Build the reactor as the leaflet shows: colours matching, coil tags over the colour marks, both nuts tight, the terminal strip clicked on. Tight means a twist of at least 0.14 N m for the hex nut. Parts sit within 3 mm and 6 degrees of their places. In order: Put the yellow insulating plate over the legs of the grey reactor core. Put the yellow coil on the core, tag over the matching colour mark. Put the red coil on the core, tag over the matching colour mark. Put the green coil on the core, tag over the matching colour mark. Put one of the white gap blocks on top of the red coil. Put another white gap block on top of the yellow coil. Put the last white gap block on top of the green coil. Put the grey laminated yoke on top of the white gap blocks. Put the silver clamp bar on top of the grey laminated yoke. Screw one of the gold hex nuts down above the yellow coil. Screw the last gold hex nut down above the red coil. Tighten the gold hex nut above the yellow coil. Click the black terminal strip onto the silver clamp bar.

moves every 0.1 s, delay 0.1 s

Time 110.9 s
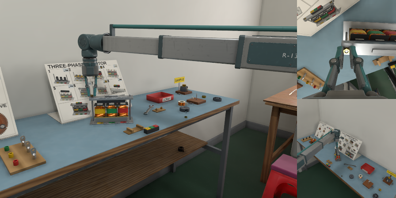C516 R436565495501600499597500524012e458509483

hold
hold
R500500500500522500500
R500500500500545500500
R499500500500562500500
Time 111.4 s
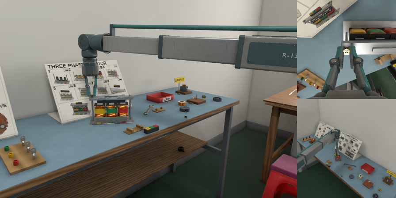C516 R436565495500600499600500505012e458509483

R499500500500568500500
R499500500500570500500
R499501500500571500500
R499501500500572501500
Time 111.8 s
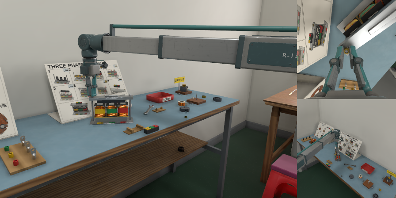C516 R436565495500600499575499434012e458509483

R499500500500572501500
R499501500500572501500
R499501500500572500500
R499501500500572500500
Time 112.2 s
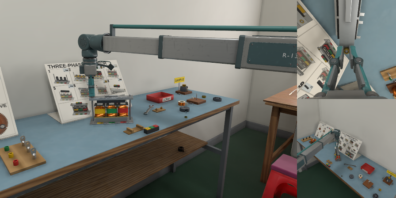C516 R436565495499600500504500400012e458509483

R499501500500572500500
R499501500501572500500
R499501500501572500500
R499501500501572500500
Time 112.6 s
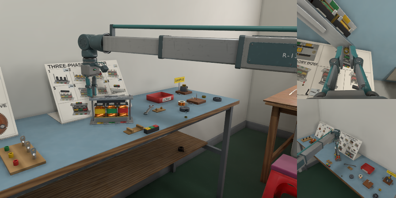C516 R436565495500600501430500428012e458509483

R500501500500571501500
R500500500500571501500
R499500500500572501500
R499501500500572500500
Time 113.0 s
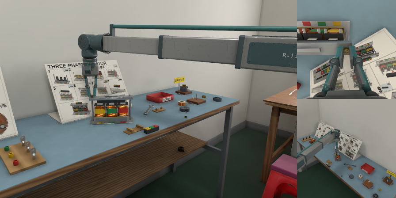C516 R436565495500600501400500500012e458509483

R499501501500572500500
R500501501500572500500
R500501501500572500500
R500501500500572500500
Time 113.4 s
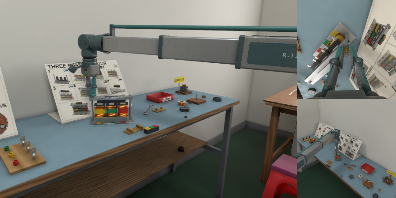C516 R436565495501600501431500572012e458509483

R500501500500571500500
R500501500501571500500
R500501500500568500500
R500501500500550500500
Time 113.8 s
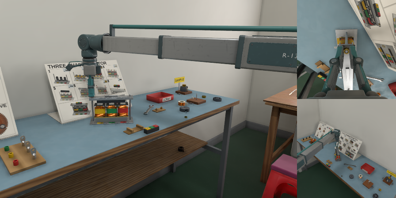C516 R436565495501600500503500600012e458509483

R500501500500528500514
R500501500500511500508
hold
hold
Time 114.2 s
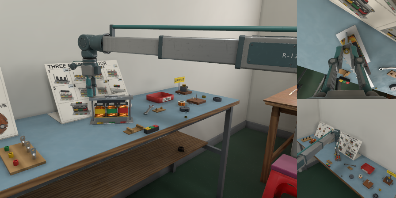C516 R436565495501600500528500596022e458509483

hold
hold
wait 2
R500500500500478500500
R500500500500455500500
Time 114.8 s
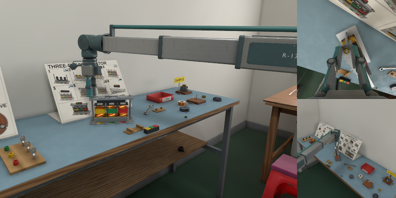C516 R436565495501600500523500597020e458509483

R500500500500438500500
R500500500500431500500
R500500500500429500500
R500499500500429500500
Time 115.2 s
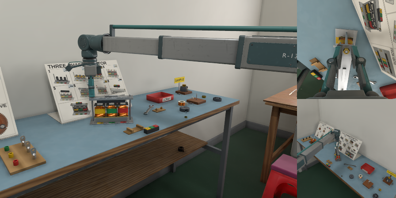C516 R436565495501600501453500588020e458509483

R501500500500429500500
R501500500500428500500
R501500500500428500500
R500500500500428500500
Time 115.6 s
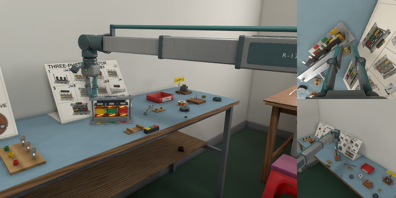C516 R436565495500600501404500527020e458509483

R500500500500428500500
R500500500500428500500
R500500500500428500500
R500500500500429500500
